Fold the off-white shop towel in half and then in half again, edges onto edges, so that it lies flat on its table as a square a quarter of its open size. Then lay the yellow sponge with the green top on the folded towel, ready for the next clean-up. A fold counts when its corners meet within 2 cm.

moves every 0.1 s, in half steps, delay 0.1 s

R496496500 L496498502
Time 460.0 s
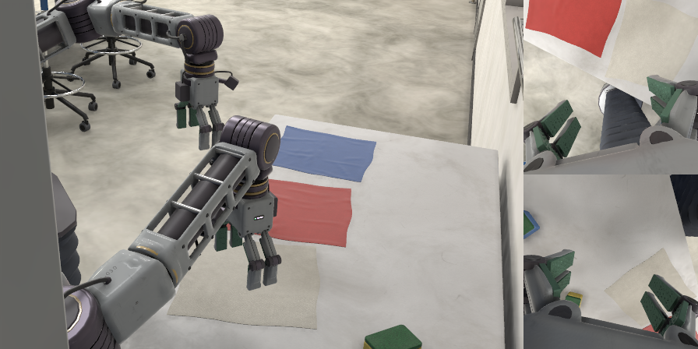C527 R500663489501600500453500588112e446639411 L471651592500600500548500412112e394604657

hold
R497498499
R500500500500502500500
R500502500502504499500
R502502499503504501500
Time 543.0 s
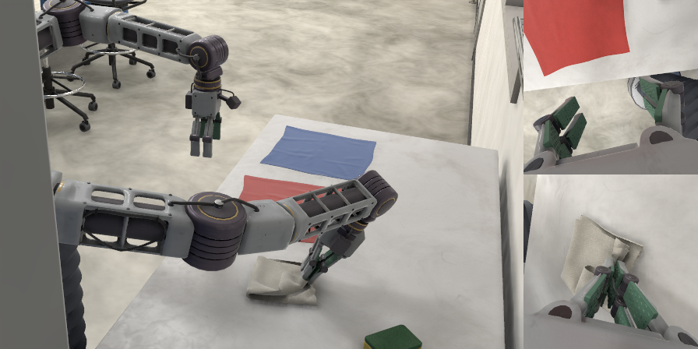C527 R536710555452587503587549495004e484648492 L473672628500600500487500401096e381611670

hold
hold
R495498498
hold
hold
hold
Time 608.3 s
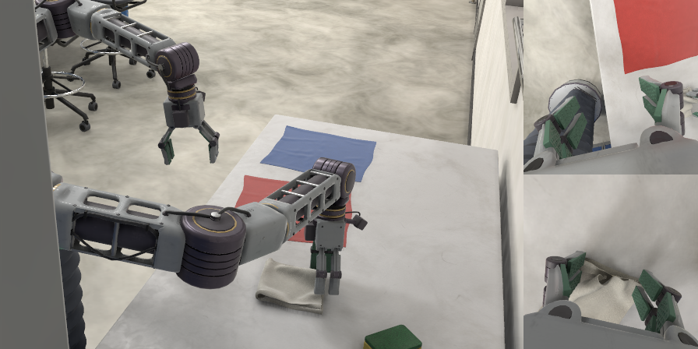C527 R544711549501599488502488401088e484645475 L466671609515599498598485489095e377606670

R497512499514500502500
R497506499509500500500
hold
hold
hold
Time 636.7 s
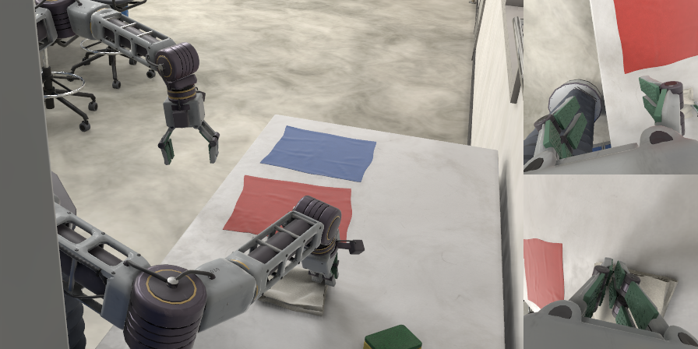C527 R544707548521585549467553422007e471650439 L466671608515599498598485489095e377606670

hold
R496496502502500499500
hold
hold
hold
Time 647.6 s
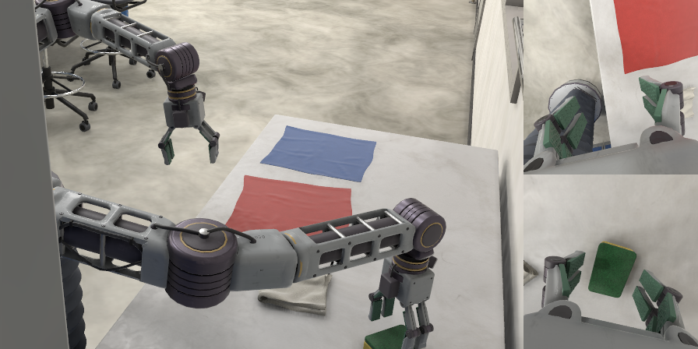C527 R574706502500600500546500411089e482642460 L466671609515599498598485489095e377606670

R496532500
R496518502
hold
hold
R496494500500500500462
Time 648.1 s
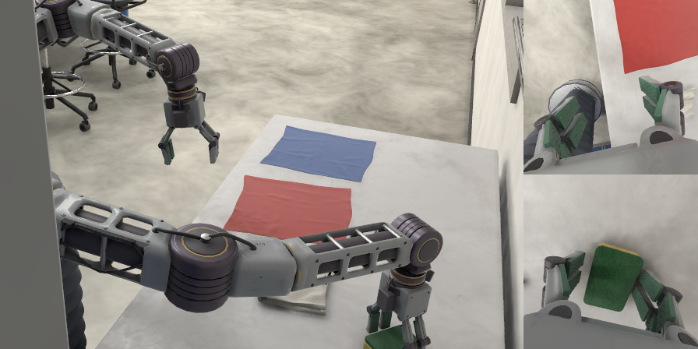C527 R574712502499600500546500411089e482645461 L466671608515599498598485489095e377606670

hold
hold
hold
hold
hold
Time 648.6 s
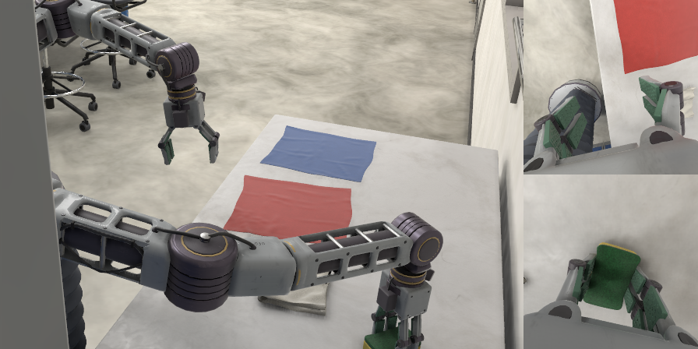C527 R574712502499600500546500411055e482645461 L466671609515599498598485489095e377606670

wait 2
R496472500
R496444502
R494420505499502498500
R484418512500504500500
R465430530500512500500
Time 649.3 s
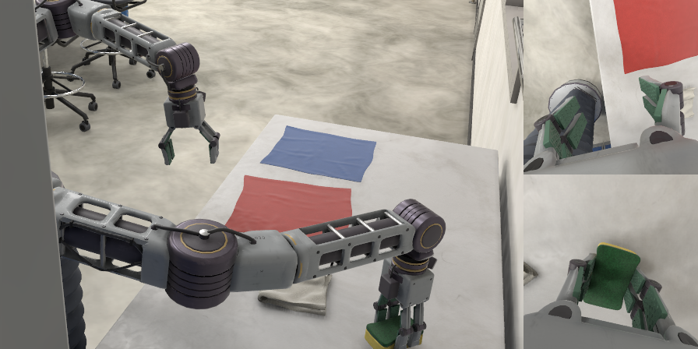C527 R574703503500600500545500411054e482642459 L466671608515599498598485489095e377606670

R448450549500520500500
R433468564498524501500
R427480574501526502500
R422490579501528502500
R421494577501530502500e503498507
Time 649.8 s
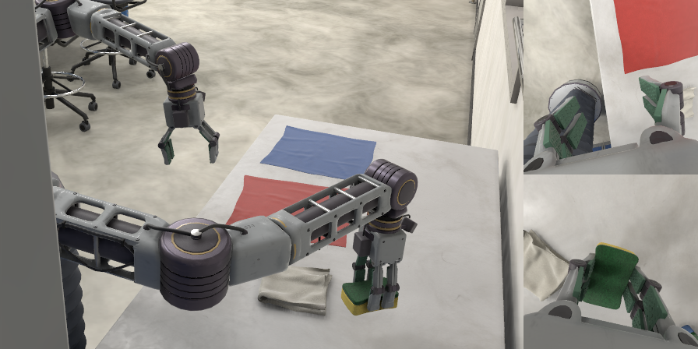C527 R561691516501600500530500404054e480639454 L466671609515599498598485489095e377606670

R421498577501530502500e502502510
R422498579501530502500e507504519
R423506576501528502500e506514522
R431508570500526500500e507510525
R441512558500522500500e508508527
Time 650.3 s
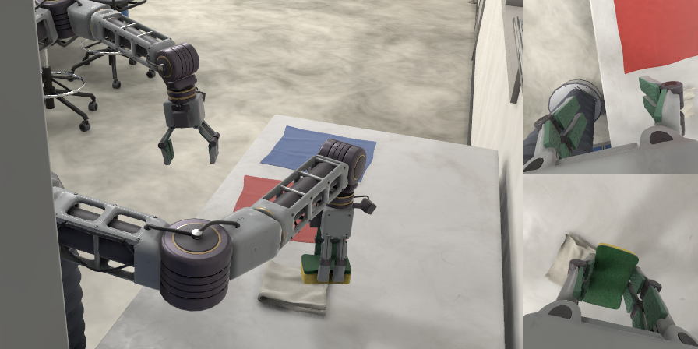C527 R541691536500600500503500400054e480640455 L466671608515599498598485489095e377606670

R451518547500518500500
R462528533501512502500
R472538524501510502500
R483550515
R492554506
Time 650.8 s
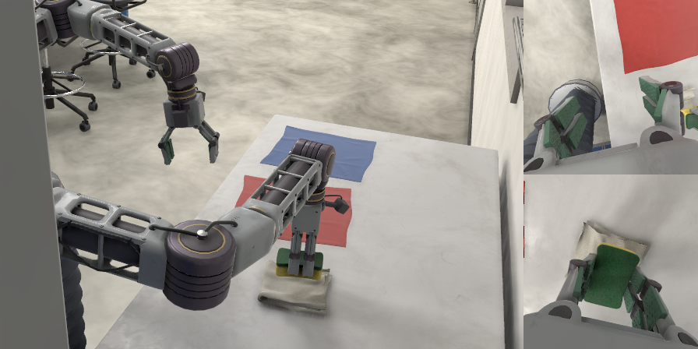C527 R530698547500600500488500401054e481643459 L466671609515599498598485489095e377606670

R497548499
R497534499
R497516499
hold
hold
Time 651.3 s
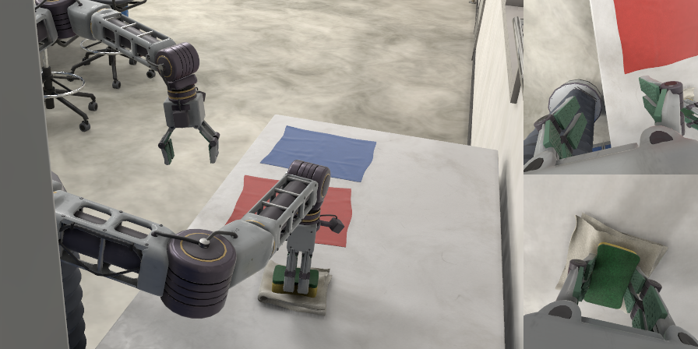C527 R529710548499600500487500401054e481647459 L466671609515599498598485489095e377606670

R498496501
R498496501500500500517
hold
hold
hold
R497494499499500498509
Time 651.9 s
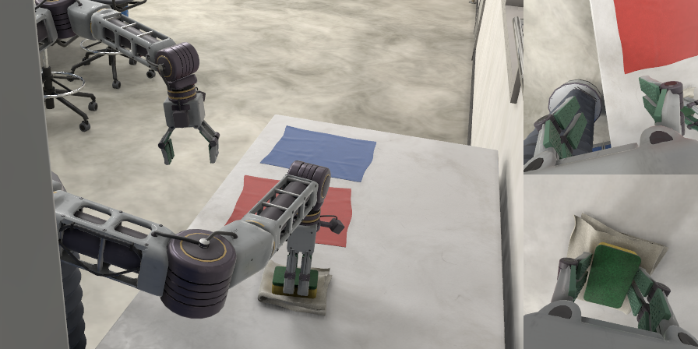C527 R530710548499600500487500401071e481647459 L466671609515599498598485489095e377606670

R497486499
R498474501
R498450501
R497426499500500500507
R498406492
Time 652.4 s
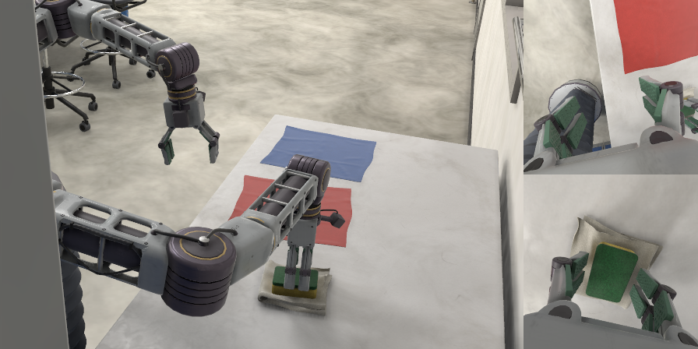C527 R530705548500600500487500401080e481645459 L466671609515599498598485489095e377606670

R499398487500500500510
R500398482
R501402479500500500507
R500418480
R499440485
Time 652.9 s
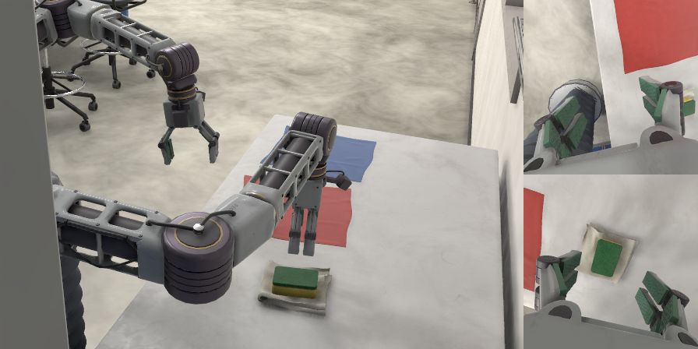C527 R530680544500600501487501401100e481637457 L466671609515599498598485489095e377606670

R499468494
hold
hold
hold
hold
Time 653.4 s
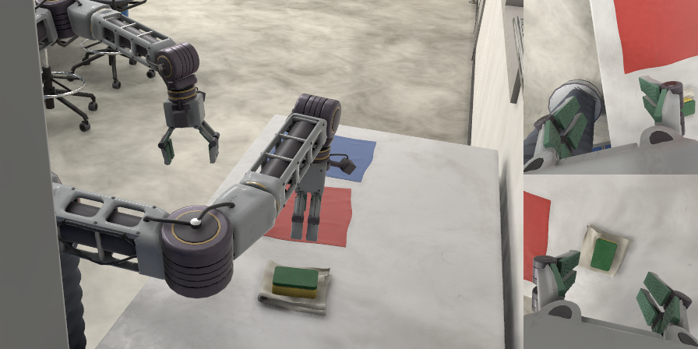C527 R531672543500600501487501401100e481635456 L466671609515599498598485489095e377606670

R496496500
hold
hold
hold
hold
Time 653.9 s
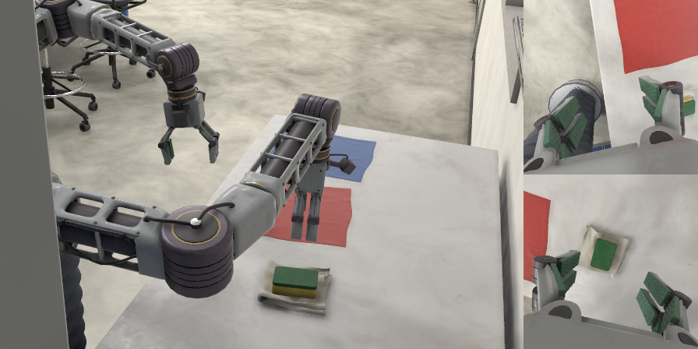C527 R530672542500600500487500401100e481635456 L466671609515599498598485489095e377606670

hold
hold
hold
hold
hold
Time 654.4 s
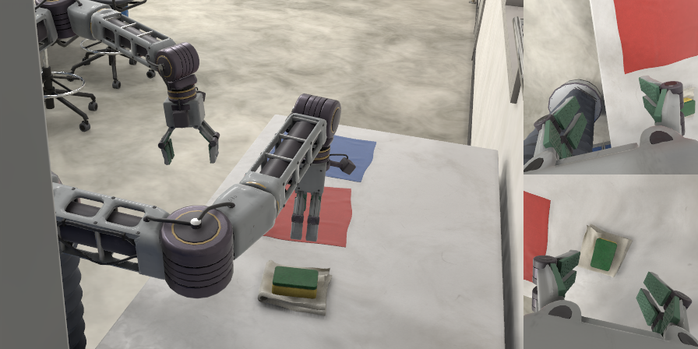C527 R530672542500600500487500401100e481635456 L466671609515599498598485489095e377606670

done
